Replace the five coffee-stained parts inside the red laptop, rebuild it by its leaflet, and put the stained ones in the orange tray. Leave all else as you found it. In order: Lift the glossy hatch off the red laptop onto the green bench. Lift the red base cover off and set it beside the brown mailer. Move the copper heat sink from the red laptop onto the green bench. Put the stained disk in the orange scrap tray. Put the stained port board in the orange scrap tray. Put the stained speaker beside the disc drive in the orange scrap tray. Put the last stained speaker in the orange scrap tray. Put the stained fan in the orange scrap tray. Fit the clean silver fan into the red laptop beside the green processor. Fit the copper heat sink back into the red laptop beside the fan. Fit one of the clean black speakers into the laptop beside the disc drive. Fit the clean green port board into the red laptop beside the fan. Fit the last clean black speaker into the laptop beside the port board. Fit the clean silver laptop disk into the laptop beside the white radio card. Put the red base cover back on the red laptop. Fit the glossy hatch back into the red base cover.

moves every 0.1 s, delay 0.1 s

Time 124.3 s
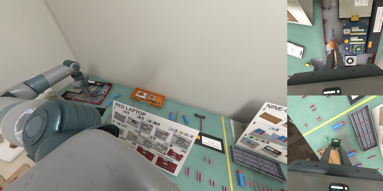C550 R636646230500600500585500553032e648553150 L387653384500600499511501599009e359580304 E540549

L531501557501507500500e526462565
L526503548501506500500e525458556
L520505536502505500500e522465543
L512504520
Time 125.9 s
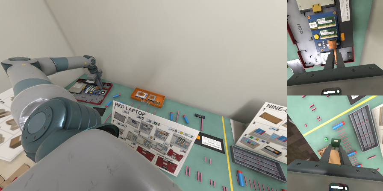C550 R636646230500600500585500553032e648553149 L401659409500600499522501598009e372561335 E540549

L500504499
L500503498e502496504
Le502495503
hold
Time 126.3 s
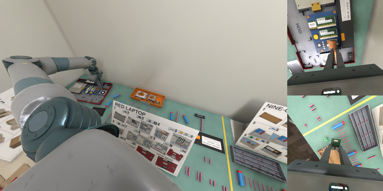C550 R636646230500600500585500553032e647553150 L401660409500600500522500598009e373560336 E540549

hold
hold
L500503499500500499514
L500503499500500499511
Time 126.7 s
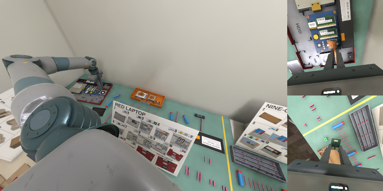C550 R636646230500600500585500553032e648553150 L401661409500600500522500598009e373560336 E540549

hold
hold
R499499500 L500501499
L500494499
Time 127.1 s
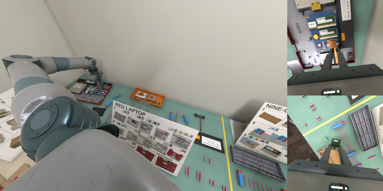C550 R636646230500600500585500553032e648553150 L401661409501600499522500598020e373560336 E540549

L501486499
L504479497500504500500
L510478494500508500500
L519479489501516500500
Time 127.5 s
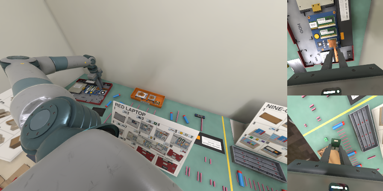C550 R636646230500600500585500553032e648553149 L402657408501600499524500597020e372560334 E540549

L528481486501523500540
L534483482501528500540
L539485481500532500540
L544487478501535500522
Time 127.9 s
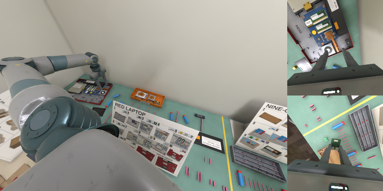C550 R636646230500600500585500553032e648553149 L411651404501600501550499587074e370560332 E540549

L548488477501538500500
L551489475501540500500
L553490475501541500500
L554491475501541500500
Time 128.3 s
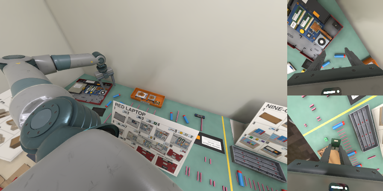C550 R636646230500600500585500553032e648553149 L428647396500600502583499555082e371559334 E540549

L555492475501541500500
L557494474501541501500
L559495474501541501500
L561497474501541501500
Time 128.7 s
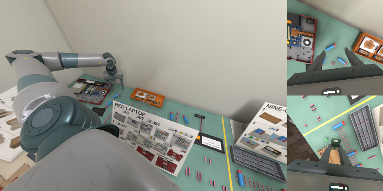C550 R636646230500600500585500553032e648553149 L448644388500600503600500509082e377557340 E540549

L563498473501541500500
L566499473501541500500
Re500501501 L568500473501541501500e552489540
L571501474502540501500e562487542
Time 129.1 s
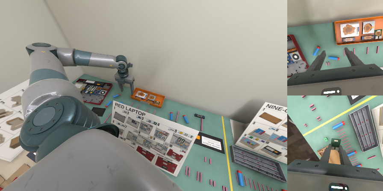C550 R635646230500600500585500553032e647553149 L470644380501600505592501460082e388554352 E540549

L572502474502540501500e566488540
Re500498501 L573503474502539501500e571490537
L573502475502539501500e577491533
L573501475502539501500
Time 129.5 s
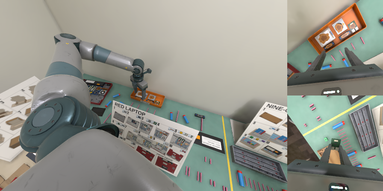C550 R635646229500600500585500553032e647553149 L495645371501600507562505422082e410550366 E540549

L572501475501538502500
L572501476501538502500
L573500476502539502500e584495511
L572500476502540502500e581494506
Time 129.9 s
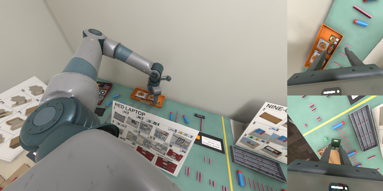C550 R635646229500600500585500553032e647552149 L520645363501600508520507402082e438548375 E540549

L571499477502540502500e581494500
L570499478502540502500
L568500478502541502500
L566501479502541502500
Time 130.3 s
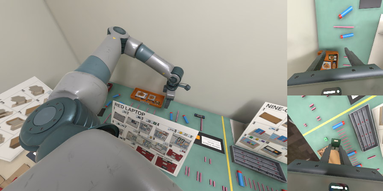C550 R635646229500600500585500553032e647552149 L545646356502600509472509404082e467546376 E540549

L564501480502541502500
L561501481503541503500e561501482
L558502482503541503500e559501479
L555503483503541503500
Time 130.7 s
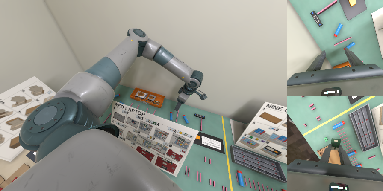C550 R635646229500600500585500553032e647552149 L567646349503599511429509430082e490547372 E540549

L553504484503541503500
L550505485502541503500
L547506486502540503500
L544508487503538503500
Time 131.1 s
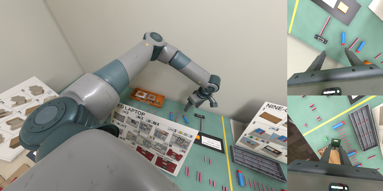C550 R635646229500600500585500553032e646552149 L586648344503599512404506472082e508548364 E540549

L540511488503536503500
L536516489503534503500
L532520491503531503500
L522522493502523502500
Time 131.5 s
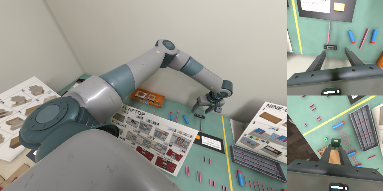C550 R635646230500600500585500553032e646552149 L600653340504599513401502515082e521553356 E540549

L513520496501514501500
L505513499501507500500
hold
hold
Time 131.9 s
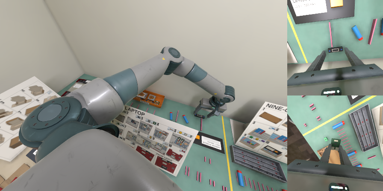C550 R635646230500600500585500553032e646552149 L605659338504599513405500532082e527559351 E540549

L499499499500500499500
hold
L498499500
hold
L498501501
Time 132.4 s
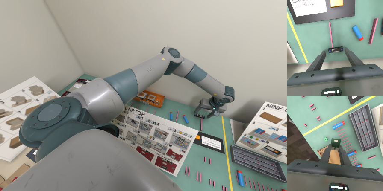C550 R635646230500600500585500553032e646552149 L606659338505599513405500532082e527559351 E540549

L497505502
L497509502
L497512502
L498511502
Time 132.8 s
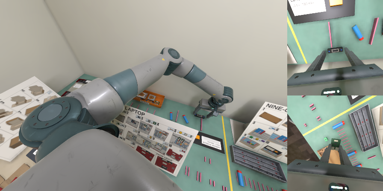C550 R635646230500600500585500553032e646552149 L605661339505599513405500532082e526560351 E540549

L499507501
hold
hold
hold
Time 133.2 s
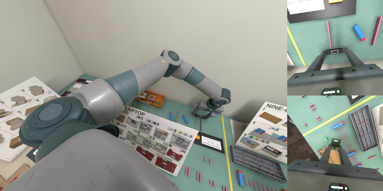C550 R635646229500600500585500553032e646552149 L605664339505599513405500532082e526562351 E540549

L499499500500500500460
L499499500500500500460
L499499500500500500460
L498499500500500500490
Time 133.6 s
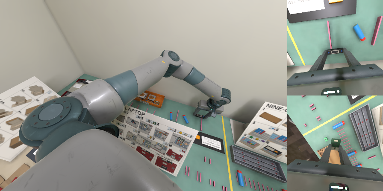C550 R635646230500600500585500553032e646552149 L605664339505599513405500532069e527562351 E540549

L498497500500500500490
L498493499500500500490
L499487499
L499482500
L499482500
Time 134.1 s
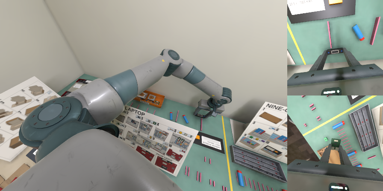C550 R635646229500600500585500553032e646552149 L605662339505599513405500532069e526561351 E540549

L498488500
hold
L499498500
hold
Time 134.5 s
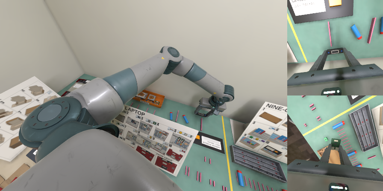C550 R635646230500600500585500553032e646552149 L605658339505599513405500532069e526558352 E540549

hold
hold
hold
L498499500
L497499500
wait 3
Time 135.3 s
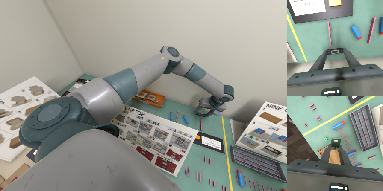C550 R635646230500600500585500553032e646552149 L605658339505599513405500532069e526558352 E540549

L487490502499495499500e492491507
L473483505498490499500e480483517
L452481509497483498500
L436486511497478498500
L427491512496476498500
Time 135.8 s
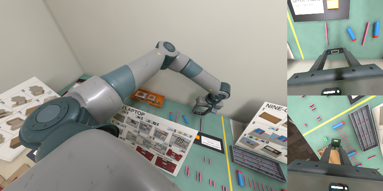C550 R635646230500600500585500553032e646552149 L597654341505599513403502523069e519553357 E540549

L424496512496475499500
L423499512496475499500
L423500512496474499500
L423499513497474499500e434496522
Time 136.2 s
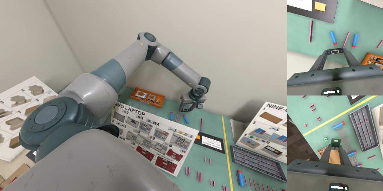C550 R635645229500600500585500553032e647552149 L572652345505599510400505493069e498549369 E540549

L423499513497474499500e432498518
L423499513497474500500e428498515
L423500513496474500500e427502510
L424500513496475500500e423502506
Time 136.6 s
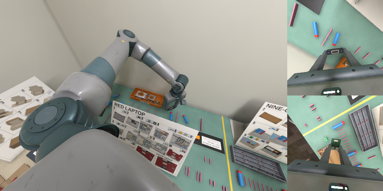C550 R635646229500600500585500553032e647552149 L546652349504600508407507463069e473549376 E540549

L424500512497475500500e422504501
L424500512497475500500e418503496
L423499512498474500500e417502490
L423500513498474500500
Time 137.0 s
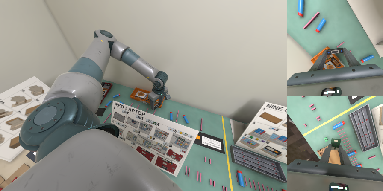C550 R635646229500600500585500553032e647553149 L520652354503600505423505436069e446550376 E540549

L424500513497475500500
L424500513497475501500
L425499512497475501500
L425499512498474501500
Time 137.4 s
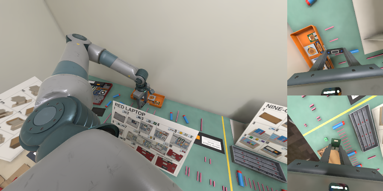C550 R635646229500600500585500553032e647553149 L494653358502600502446503416069e415552369 E540549

L424499512498474501500
L424500512498474501500
L424500512498475501500
L424500512498475502500
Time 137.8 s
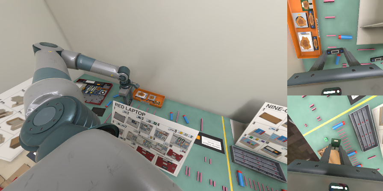C550 R635646230500600500585500553032e647553149 L468653363502600500475500403069e388555352 E540549

L424499513498475502500
L425499512498475502500
L425499512498474502500e464508448
L425499512498474502500e470510451
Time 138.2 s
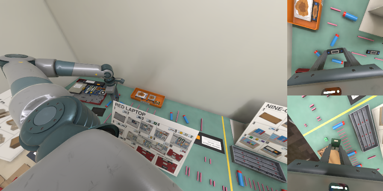C550 R635646230500600500585500553032e648553150 L442653367501600497505497400069e370559332 E540549

L424499512498475503500e475509455
L424500512499475503500e481505462
L425500512499475503500e485504467
L425500513499475503500e488504472
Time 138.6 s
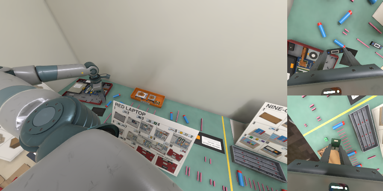C550 R636646230500600500585500553032e648552150 L416653371500600494535495407069e361561316 E540549

L425499513498475503500e491502478
L425499512498474504500e494502484
L424499512499474504500e496501489
L425499512499475504500e498501494
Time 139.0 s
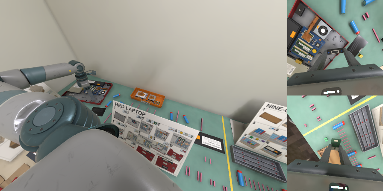C550 R636646230500600500585500553032e648552150 L390653376500600492562494422069e357562307 E540549

L424499512499475504500
L425499513499475504500
L425499513499475505500e505500514
L425500513499475505500e508503519
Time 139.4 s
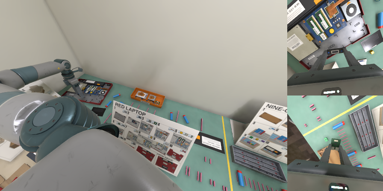C550 R636646230500600500585500553032e648553150 L364653380499599489583495445069e357562306 E540549

L427503512499476505500e511504526
L439506510499479505500e513502529
L454509508500484505500e512503526
L474506505500491504500
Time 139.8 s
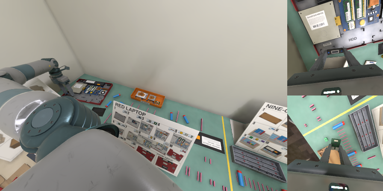C550 R636646230500600500585500553032e648553150 L339654384499599487596497471069e360564314 E540549

hold
L497499501
hold
hold
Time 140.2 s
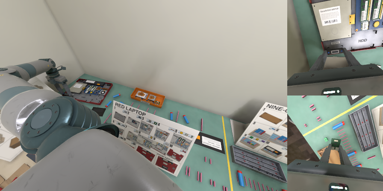C550 R636646230500600500585500553032e648552150 L333656385497599486598500479069e362564318 E540549

hold
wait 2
L502499498
hold
hold
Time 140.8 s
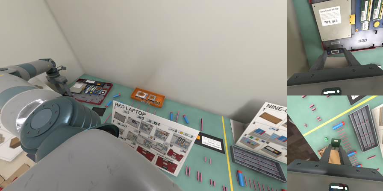C550 R636646230500600500585500553032e648552150 L333656385497599486598501479069e362564318 E540549

hold
L501501498500499500500
L501504498
L501508498501499499500
L500511498
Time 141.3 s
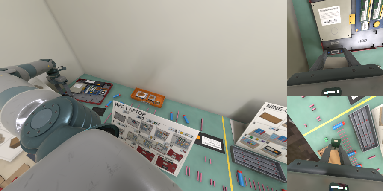C550 R636646230500600500585500553032e648552150 L333657385497599486598501480069e362564318 E540549

L500510499
L500508499500500500500
L500505499
hold
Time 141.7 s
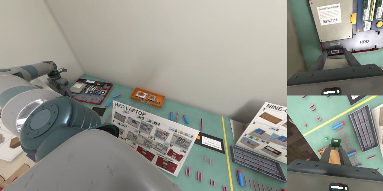C550 R636646230500600500585500553032e648552150 L333661385497599487598500480069e363565319 E540549

hold
hold
hold
L500499499500500500514
L500499499500500500506
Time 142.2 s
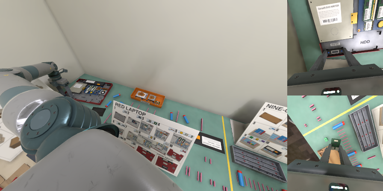C550 R636646230500600500585500553032e648552150 L333662385497599487598500480069e363565319 E540549

hold
hold
hold
hold
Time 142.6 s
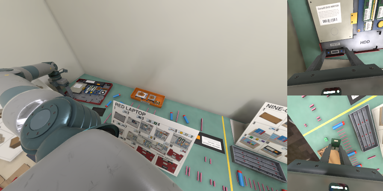C550 R636646230500600500585500553032e648552150 L333662385497599486598500480082e363565320 E540549

hold
hold
L500493499
L500484499
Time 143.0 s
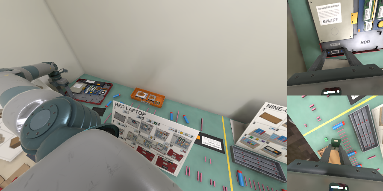C550 R636646230500600500585500553032e648552150 L333662385497599486598500480075e363565320 E540549

L510476496501500500500
L527469491e486491471
L543469486502500500500e483493463
L555473483503500499500e484496463
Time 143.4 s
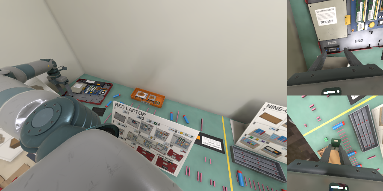C550 R636646230500600500585500553032e648553150 L339654384497599487598500480075e361563315 E540549

L560480480503500499500e486496465
L563483479e490497472
L564484477502500499500e492498476
L565484477502500498500e494498480
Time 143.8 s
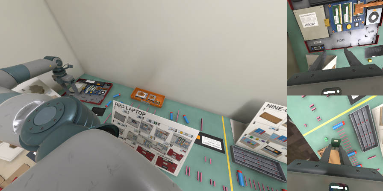C550 R636646230500600500585500553032e648553150 L359647378497600491598502480075e355561302 E540549

L564486476502500498500e495498483
L564485475502499498500e497499489
L564486474502499498500e498500492
L564486474e499500497
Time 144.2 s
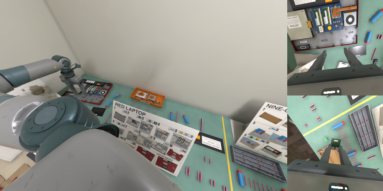C550 R636646230500600500585500553032e648552150 L381641370497600495598502480075e354560296 E540549

L564486474501500498500e500502501
L563486475502500498500e502500507
L563486474502500498500e503501511
L563485474502500498500e504500516
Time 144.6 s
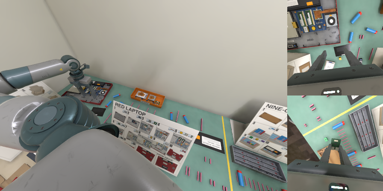C550 R636646230500600500585500553032e648552150 L403637362498600498598502481075e353561295 E540549

L562486474e506500523
L559487476501501498500e509500528
L546490482
L527494489
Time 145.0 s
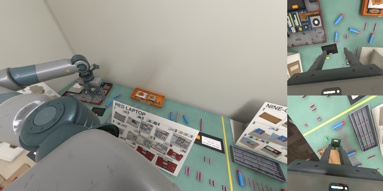C550 R636646230500600500585500553032e648553150 L423632354499600501598501480075e355561302 E540549

L511498494
hold
hold
hold
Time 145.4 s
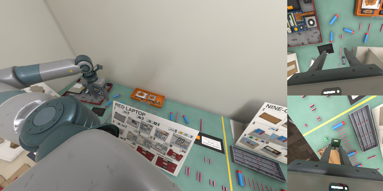C550 R636646230500600500585500553032e648553150 L428631352500600500598500480075e357561306 E540549

hold
hold
hold
L499500500
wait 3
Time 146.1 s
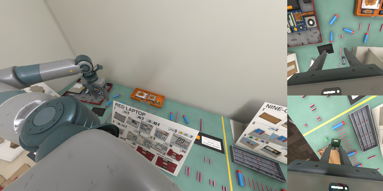C550 R636646230500600500585500553032e648553150 L428631352500600500598500480075e357561306 E540549

hold
B500501505
B499502513
B499503523
B499505532
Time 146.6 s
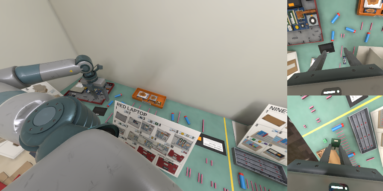C550 R635647230500600500585500553032e647553149 L428631352500600500598500480075e357561308 E540549

B498507541
B498508550
B498509557
B497510564
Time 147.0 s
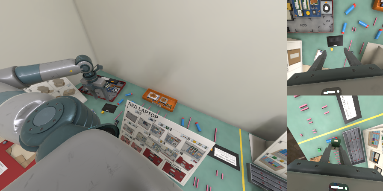C550 R636646230500600500585500553032e646553146 L428631352500600500598500480075e359561309 E540549

B496510569
B496511574
B496512577
B496512580
